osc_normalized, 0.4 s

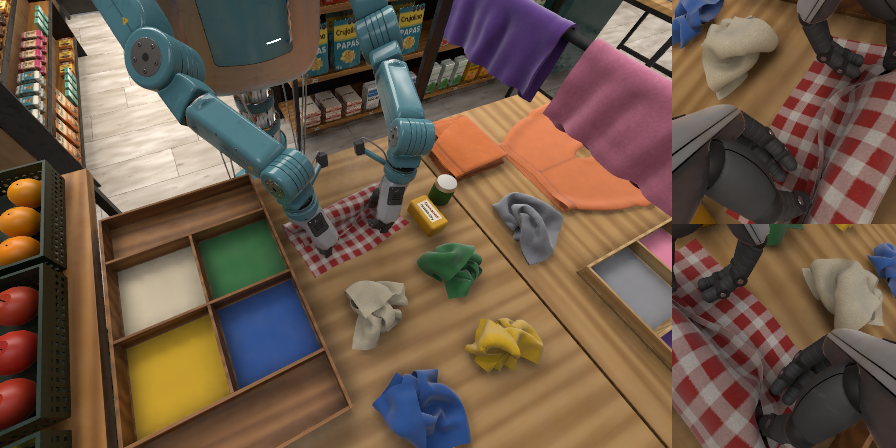R 572 -28 782, -41 0 -91, 88 28 -39, 22, tips 15 28 125, 21 65 125, 4 65 125. L 571 119 785, -43 0 -90, -86 30 41, 23, tips 15 -27 125, 21 -65 125, 4 -65 126. Base. Camera 891 -159 1379, -47 26 -85, 43 90 4

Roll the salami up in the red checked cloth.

[0.000, 0.000, 0.000, 0.000, 0.000, 0.000, 0.55, 0.000, 0.000, 0.000, 0.000, 0.000, 0.000, 0.000, 0.000, 0.000, 0.000, 0.000, 0.000, 0.000, 0.000, 0.000, 0.53, 0.002, -0.010, 0.001, 0.000, 0.000, 0.000, 0.000, 0.000, 0.000, 0.000, 0.000, 0.000]
